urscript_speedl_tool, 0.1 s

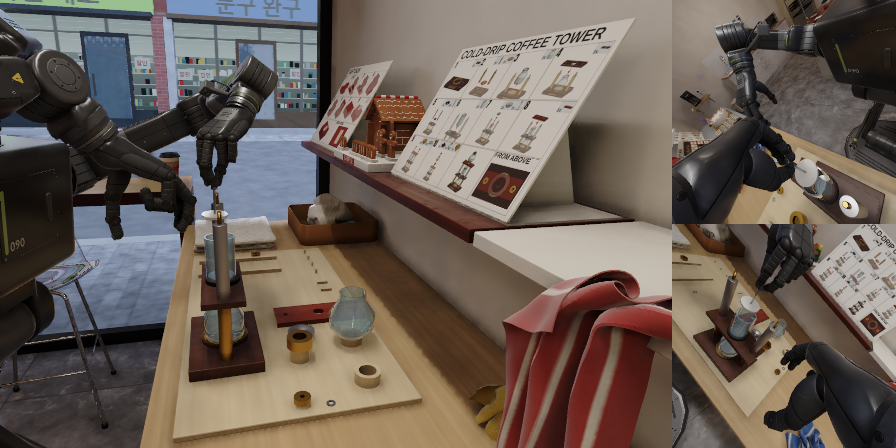R -273 190 641, 0 100 0, 83 0 56, 73, tips 15 3 124, 24 91 125, 6 91 125, -10 41 65, -22 39 59. L -227 152 834, -8 99 -6, 34 9 94, 2, tips 15 -36 124, 24 -52 125, 6 -55 125, -10 -43 56, -22 -41 51. Base. Camera 1281, 1 27 96, 100 -2 0

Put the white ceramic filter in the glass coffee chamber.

speedl(in_tool([0.000, 0.000, 0.000, 0.00, 0.00, 0.00]), a=5) # right
rq_move(62) # right
set_thumb([0.000, 0.000, 0.000]) # right
set_index([0.000, 0.000, 0.000]) # right
set_middle([0.000, 0.000, 0.000]) # right
set_ring([0.000, 0.000, 0.000]) # right
set_little([0.000, 0.000, 0.000]) # right
speedl(in_tool([-0.014, 0.008, 0.087, 0.00, 0.00, 0.00]), a=5) # left
rq_move(255) # left
set_thumb([0.000, 0.000, 0.000]) # left
set_index([0.000, 0.000, 0.000]) # left
set_middle([0.000, 0.000, 0.000]) # left
set_ring([0.000, 0.000, 0.000]) # left
set_little([0.000, 0.000, 0.000]) # left
set_base([0.000, 0.000, 0.00])
